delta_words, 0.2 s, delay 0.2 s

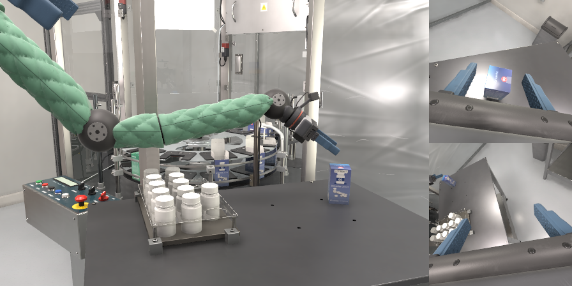R -161 -46 424, 71 66 24, 19 15 -97, 110. L 343 259 1118, 80 57 -16, -20 0 -98, 79. Camera 422, 0 22 98, 100 0 0

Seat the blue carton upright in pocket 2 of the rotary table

R right 1 tipaway 0 L right 16 down 36 near 7 tipaway 0
